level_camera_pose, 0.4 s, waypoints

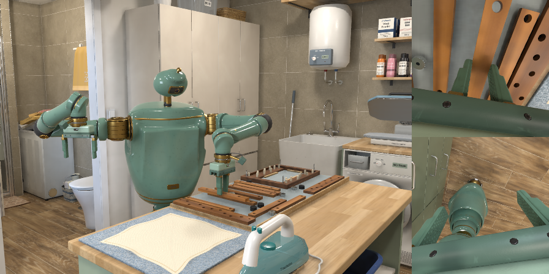R -507 285 1477, 0 100 0, -99 0 14, 110. L 66 430 1455, 0 100 0, -65 0 -76, 27. Base. Camera 497, 0 14 99, 100 0 0
R373571619500600500401500514110 L516607614500600500435500424027 B500500500

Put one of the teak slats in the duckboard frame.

R373571620500600500401500514110 L541599644500600500435500424000
